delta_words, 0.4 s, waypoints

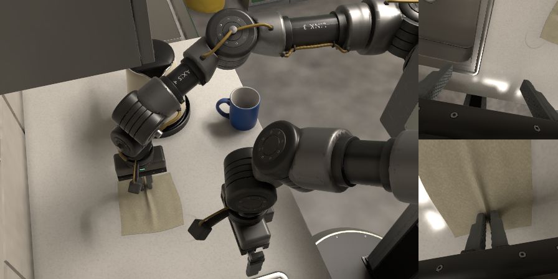R -156 937 541, 0 100 0, -97 0 -24, 10. L 58 750 319, 0 100 0, -29 0 96, 110. Camera 953, 0 81 59, 100 0 0

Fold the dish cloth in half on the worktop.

R right 1 up 12 near 3 tipaway 0 open 19 L right 0
